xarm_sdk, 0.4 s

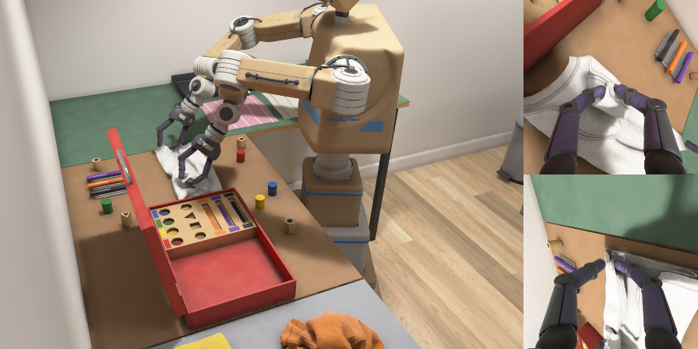R 569 -108 34, 56 26 -79, -71 -33 -62, 13, tips 0 -16 146, 0 14 146. L 460 111 49, 54 29 -79, 82 -41 41, 13, tips 0 15 146, 0 -14 146. Base. Camera 209 1382 905, 1 -83 -55, -100 -3 1
right.set_servo_cartesian([568.6, -107.9, 34.1, -141.8, 0.1, -65.0])
right.set_gripper_position(87)
right.move_thumb(0.0, -15.7, 145.6)
right.move_index(0.0, 13.8, 146.1)
left.set_servo_cartesian([459.5, 110.9, 48.6, 152.6, -27.2, 76.8])
left.set_gripper_position(88)
left.move_thumb(0.0, 15.5, 146.0)
left.move_index(0.0, -14.1, 146.4)
base.move(0.0, 0.0, 0.0)

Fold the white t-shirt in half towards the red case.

right.set_servo_cartesian([567.3, -108.7, 37.8, -142.6, 0.1, -65.0])
right.set_gripper_position(100)
right.move_thumb(0.0, -16.2, 146.5)
right.move_index(0.0, 15.2, 147.0)
left.set_servo_cartesian([460.0, 110.5, 51.2, 153.0, -27.1, 76.4])
left.set_gripper_position(98)
left.move_thumb(0.0, 16.6, 145.9)
left.move_index(0.0, -15.8, 146.7)
base.move(0.1, 0.0, 0.0)
